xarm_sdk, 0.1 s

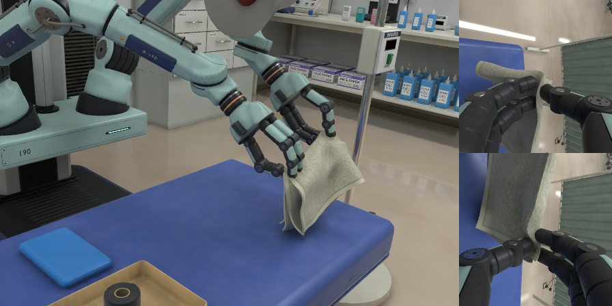R 878 87 172, 75 19 -63, 64 -1 76, 0, tips 0 -14 174, 15 8 176, -15 9 178. L 855 259 210, 73 19 -66, 67 -1 74, 2, tips 0 17 175, 15 -7 176, -15 -8 176. Camera 1395 -731 569, -60 71 -36, 74 66 7
right.set_servo_cartesian([878.2, 86.5, 171.8, 129.5, -7.4, 98.2])
right.set_gripper_position(0)
right.move_thumb(0.0, -14.1, 174.5)
right.move_index(15.2, 7.8, 176.4)
right.move_middle(-15.2, 9.2, 178.1)
left.set_servo_cartesian([855.3, 258.9, 210.5, 131.5, -7.6, 98.1])
left.set_gripper_position(9)
left.move_thumb(0.0, 16.8, 174.7)
left.move_index(15.2, -6.7, 175.6)
left.move_middle(-15.2, -7.9, 175.8)

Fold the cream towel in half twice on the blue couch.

right.set_servo_cartesian([878.3, 86.2, 171.8, 129.4, -7.4, 98.1])
right.move_thumb(0.0, 8.5, 163.0)
right.move_index(15.2, -8.3, 168.4)
right.move_middle(-15.2, -12.6, 167.0)
left.set_servo_cartesian([855.2, 259.2, 210.8, 131.4, -7.6, 98.1])
left.set_gripper_position(0)
left.move_thumb(0.0, -6.1, 163.6)
left.move_index(15.2, 8.9, 167.8)
left.move_middle(-15.2, 7.4, 168.6)
